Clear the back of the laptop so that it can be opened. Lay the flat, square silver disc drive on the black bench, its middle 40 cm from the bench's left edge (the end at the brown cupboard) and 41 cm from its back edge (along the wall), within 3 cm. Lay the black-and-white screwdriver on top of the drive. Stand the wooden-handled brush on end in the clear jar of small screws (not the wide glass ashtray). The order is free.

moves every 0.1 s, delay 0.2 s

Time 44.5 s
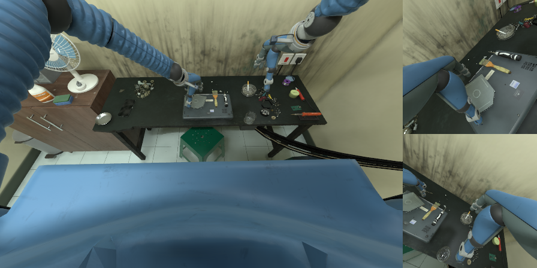C559 R578612406501600500499500600154t526483696i537667699m507668700r478668694e585456308 L487668426498600501463500407146t526511698i542339700m511339700r482435606e415525342

L504500494
L502500495
hold
L500499497500500500500
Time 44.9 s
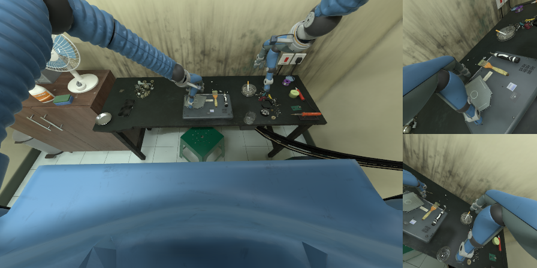C559 R578612406501600500499500600154t526483696i537667699m507668700r478668694e585456308 L489668425499600501464501407146t526511698i542339700m511339700r482435606e414525342

hold
hold
hold
hold
L498499498500499500500
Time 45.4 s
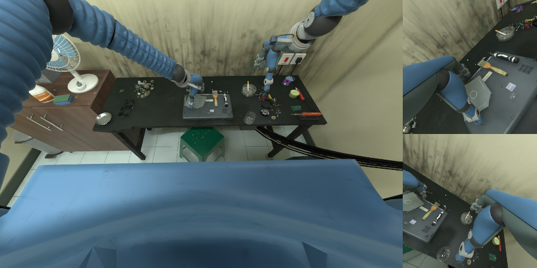C559 R578612406501600500499500600154t526483696i537667699m507668700r478668694e585456308 L490668425499600501464501407146t526511698i542339700m511339700r482435606e415525342

hold
L498500498500498500500
L498502498500497500500
L498504498500496500500
L498505498500495500500
L498505498500496500500
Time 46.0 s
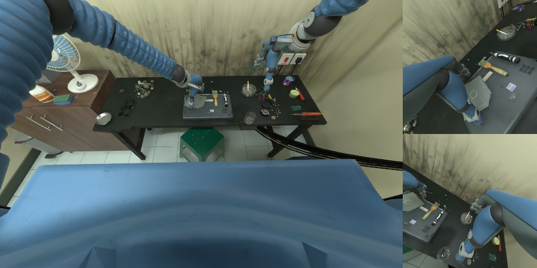C559 R578612406501600500499500600154t526483696i537667699m507668700r478668694e585456308 L489669425499600501467501406146t526511698i542339700m511339700r482435606e415526342

L498504498500497500500
L499503499
L499503498
L499504498
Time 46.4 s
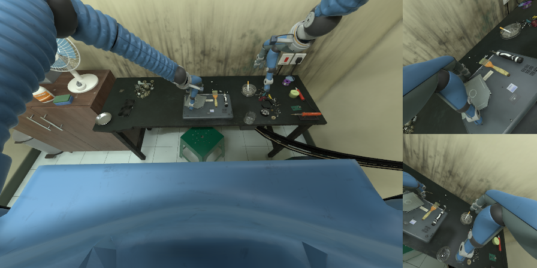C559 R578612406501600500499500600154t526483696i537667699m507668700r478668694e585456308 L489671425499600501471500404146t526511698i542339700m511339700r482435606e415528343

L498504498
L499503498
hold
L499500498
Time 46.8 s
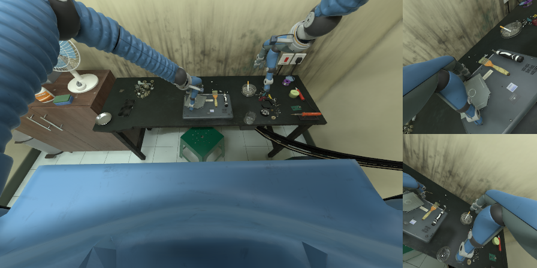C559 R578612406501600500499500600154t526483696i537667699m507668700r478668694e585456308 L489673425499600501471500404146t526511698i542339700m511339700r482435606e416529343

hold
hold
Lt500493500i500508500m500508500
Lt500489500i500512500m500511500
Lt500490500i500511500m500511500
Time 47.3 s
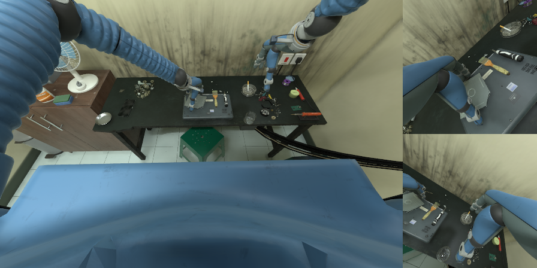C559 R578612406501600500499500600154t526483696i537667699m507668700r478668694e585456308 L489673425499600501471500404142t526509699i542342700m511341700r482435606e416529343

L499499498t500491499i500509500m500505500
Lt500497500i500499500m500505500
Lt500501500i500499500m500501500
Lt500498501i500501500m500502500r500500497
Lt500496501i500503500r500500495
Lr500500495
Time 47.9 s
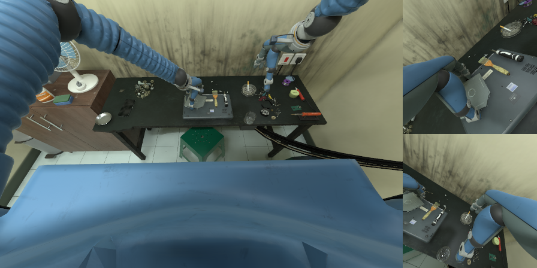C559 R578612406501600500499500600154t526483696i537667699m507668700r478668694e585456308 L489673425499600501471501404123t526500698i542351700m511352700r482435606e416529343

Lm500502500r500500495
Lr500500495
Lr500499495
hold
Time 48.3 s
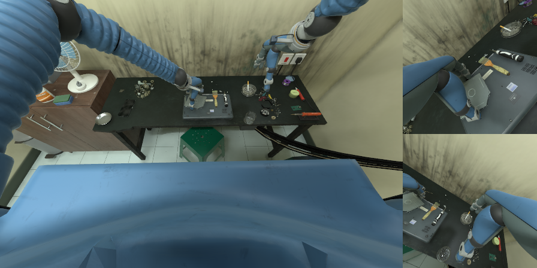C559 R578612406501600500499500600154t526483696i537667699m507668700r478668694e585456308 L489673425499600501471500404122t526499699i542352700m511352700r482435599e416529343

Lr500498498
hold
L499499497
L499499496500499500500
L500499495
